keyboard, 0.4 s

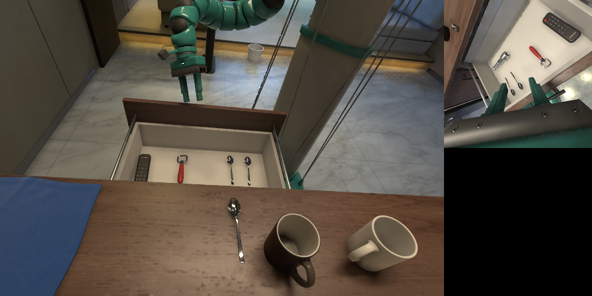R -43 437 621, 22 81 -55, -79 48 38, 45. Camera 704, 9 73 68, 99 -12 0

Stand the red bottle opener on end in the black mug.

> a8 f40 s52 i9 q12 j8
